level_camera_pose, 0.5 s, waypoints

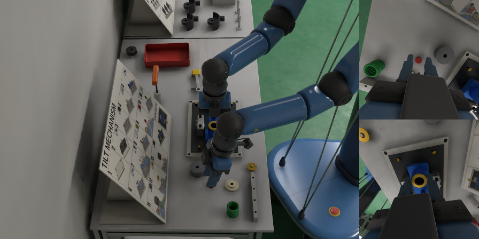R 62 1202 1080, 0 100 0, -100 0 4, 37. L 41 1242 900, -24 97 -6, -22 0 98, 30. Base. Camera 1286, -3 74 68, 100 4 0
R515801520500600500400500504037 L510810475476597494478500598030 B500500500

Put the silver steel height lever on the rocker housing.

R515801520500600500400500504052 L510810475476597495479500598030
